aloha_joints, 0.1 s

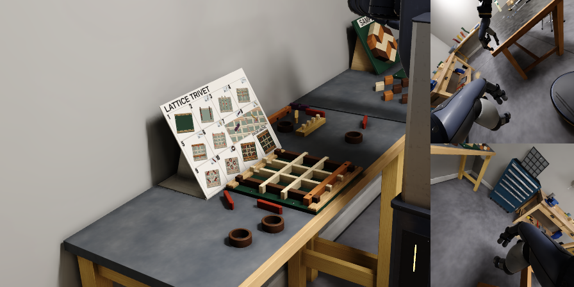R joints -22 25 3 134 20 -73 11, 374 -270 132, 0 0 -100, 100 8 0, 28, tips 15 25 124, 23 68 125, 7 68 125, -10 40 66, -21 39 60. L joints 77 44 -111 113 81 -31 -19, 403 69 141, 0 0 -100, -9 100 0, 23, tips 15 -28 124, 24 -66 126, 6 -66 126, -10 -40 66, -21 -39 59. Torso joints 885. Base. Camera -1519 -561 866, 68 62 -39, 66 -75 -6
[1.351, 0.773, -1.930, 1.967, 1.419, -0.545, -0.333, 0.24, 0.015, -0.028, 0.124, 0.024, -0.066, 0.126, 0.006, -0.066, 0.126, -0.010, -0.040, 0.066, -0.021, -0.039, 0.059, -0.377, 0.441, 0.060, 2.336, 0.341, -1.276, 0.189, 0.29, 0.015, 0.025, 0.124, 0.023, 0.068, 0.125, 0.007, 0.068, 0.125, -0.010, 0.040, 0.066, -0.021, 0.039, 0.060, 0.885, 0.000, 0.000, 0.000]

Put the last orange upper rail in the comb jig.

[1.351, 0.775, -1.931, 1.971, 1.412, -0.544, -0.327, 0.25, 0.015, -0.027, 0.124, 0.024, -0.066, 0.126, 0.006, -0.067, 0.126, -0.010, -0.041, 0.066, -0.021, -0.039, 0.058, -0.381, 0.440, 0.060, 2.339, 0.340, -1.274, 0.190, 0.29, 0.014, 0.025, 0.124, 0.023, 0.068, 0.125, 0.007, 0.068, 0.125, -0.010, 0.040, 0.066, -0.021, 0.039, 0.060, 0.885, 0.001, 0.000, 0.003]
